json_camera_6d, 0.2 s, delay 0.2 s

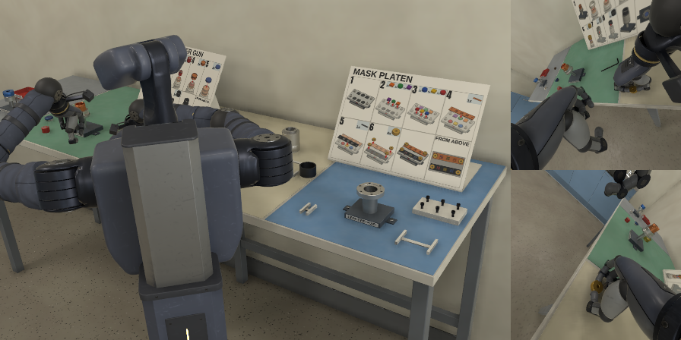R -433 -22 1824, 6 89 45, -84 -21 51, 9, tips 17 29 107, 18 63 108, 7 43 67, -10 40 60, -21 39 54. L -542 -93 1709, 5 89 45, 0 45 -89, 26, tips 16 -18 107, 16 -76 108, 6 -43 74, -10 -40 66, -21 -39 59. Base. Camera 785, -5 -89 -45
{"right": {"position": [-0.433, -0.022, 1.824], "rotation": [-0.546, 0.406, -0.733, -0.836, -0.206, 0.509], "gripper": 0.009, "thumb": [0.017, 0.029, 0.107], "index": [0.018, 0.063, 0.108], "middle": [0.007, 0.043, 0.067], "ring": [-0.010, 0.040, 0.060], "little": [-0.021, 0.039, 0.054]}, "left": {"position": [-0.542, -0.093, 1.709], "rotation": [0.999, -0.047, -0.026, -0.002, 0.454, -0.891], "gripper": 0.026, "thumb": [0.016, -0.018, 0.107], "index": [0.016, -0.076, 0.108], "middle": [0.006, -0.043, 0.074], "ring": [-0.010, -0.040, 0.066], "little": [-0.021, -0.039, 0.059]}, "base": [0.000, 0.000, 0.000]}

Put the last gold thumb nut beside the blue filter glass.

{"right": {"position": [-0.416, -0.035, 1.804], "rotation": [-0.524, 0.411, -0.746, -0.850, -0.194, 0.490], "gripper": 0.000, "thumb": [0.017, 0.034, 0.104], "index": [0.019, 0.055, 0.105], "middle": [0.007, 0.043, 0.064], "ring": [-0.010, 0.041, 0.057], "little": [-0.021, 0.040, 0.052]}, "left": {"position": [-0.542, -0.093, 1.709], "rotation": [0.999, -0.046, -0.026, -0.002, 0.454, -0.891], "gripper": 0.027, "thumb": [0.015, -0.018, 0.107], "index": [0.016, -0.075, 0.108], "middle": [0.007, -0.043, 0.074], "ring": [-0.010, -0.040, 0.066], "little": [-0.021, -0.039, 0.060]}, "base": [0.000, 0.000, 0.000]}
